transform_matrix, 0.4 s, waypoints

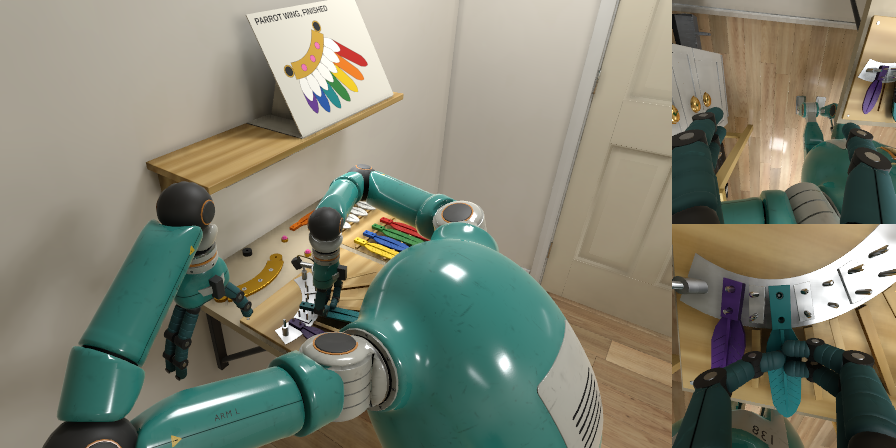R 322 -41 31, 0 2 -100, 29 -96 -2, 0, tips 0 -8 129, 12 7 131, -12 7 130. L 299 288 235, 0 0 -100, 0 -100 0, 126, tips 0 75 145, 12 -74 147, -12 -74 147. Base. Camera -172 605 774, 50 -69 -53, -82 -58 -2
right matrix: 0.958 0.285 0.002 0.322 0.285 -0.958 0.017 -0.041 0.007 -0.016 -1.000 0.031; gripper: 0.000; thumb: 0.000 -0.008 0.129; index: 0.012 0.007 0.131; middle: -0.012 0.007 0.130
left matrix: 1.000 0.002 0.002 0.299 0.002 -1.000 -0.002 0.288 0.002 0.002 -1.000 0.235; gripper: 0.126; thumb: 0.000 0.075 0.145; index: 0.012 -0.074 0.147; middle: -0.012 -0.074 0.147
base: 0.000 0.000 0.000

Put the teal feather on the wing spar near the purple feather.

right matrix: 0.959 0.285 0.001 0.323 0.285 -0.958 0.017 -0.040 0.006 -0.016 -1.000 0.016; thumb: 0.000 -0.002 0.124; index: 0.012 0.002 0.128; middle: -0.012 0.002 0.127
left matrix: 1.000 0.002 0.002 0.299 0.002 -1.000 -0.002 0.289 0.002 0.002 -1.000 0.235
